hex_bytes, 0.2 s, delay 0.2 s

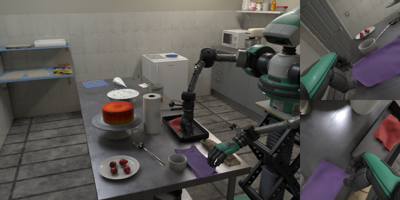R 202 684 1300, 20 77 -60, -26 64 73, 26, tips 15 26 124, 21 67 125, 4 67 125, -12 68 122, -28 70 109. L 294 702 1062, -38 92 -5, 86 38 34, 37, tips 15 -21 124, 21 -73 125, 4 -73 125, -13 -73 121, -28 -75 109. Base. Camera 1594, 0 34 94, 100 1 0

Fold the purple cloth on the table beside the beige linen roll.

7B87A171477876E731BB08008008008008008008008008008008008008008008008187DD78F8008008009D9800800800800800800800800800800800800800800800800800800
